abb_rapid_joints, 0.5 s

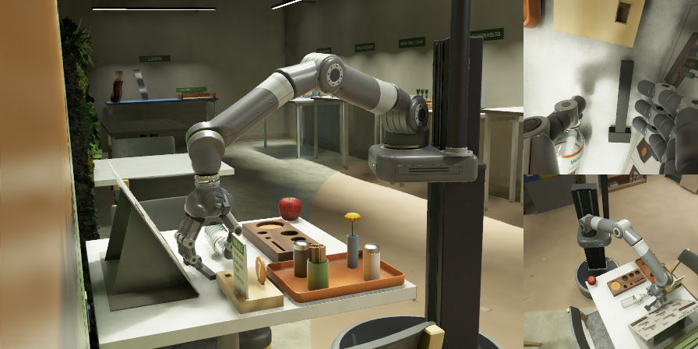R joints -44 64 -7 56 -13 72 -15, 614 468 770, 0 0 -100, 85 53 0, 70, tips 0 -48 176, 30 45 178, 0 46 178, -30 46 178. Torso joints 680. Base. Camera 384 1778 1214, 7 -98 -18, -100 -7 -3
MoveAbsJ [-43.6,63.6,-7.3,55.8,-12.7,71.9,-15.2], vmax, fine, tool0;
g_MoveTo 70.5;
Set_thumb [0.0,-48.0,176.3];
Set_index [30.3,45.4,178.0];
Set_middle [0.0,45.8,177.8];
Set_ring [-30.3,45.8,177.8];
Set_torso [680.1];
Set_base [0.0,0.0,0.0];

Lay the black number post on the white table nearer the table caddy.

MoveAbsJ [-43.5,65.1,-7.0,55.6,-12.1,70.2,-14.5], vmax, fine, tool0;
g_MoveTo 70.4;
Set_thumb [0.0,-48.2,176.4];
Set_index [30.3,45.5,178.5];
Set_middle [0.0,45.5,178.5];
Set_ring [-30.3,45.5,178.5];
